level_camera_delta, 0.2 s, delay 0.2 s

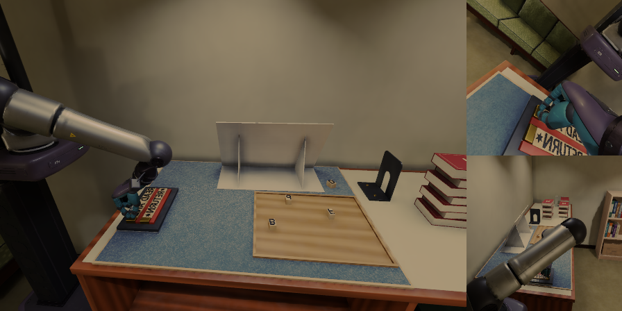R -325 491 581, 0 100 0, -100 0 8, 0, tips 15 39 124, 16 54 125, 6 44 73, -10 40 66, -21 39 59. Base. Camera 544, 0 44 90, 100 1 0

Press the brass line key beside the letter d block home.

R502487500500500499500t500499500i499503501m500500501r500500501l500500500 B500500500
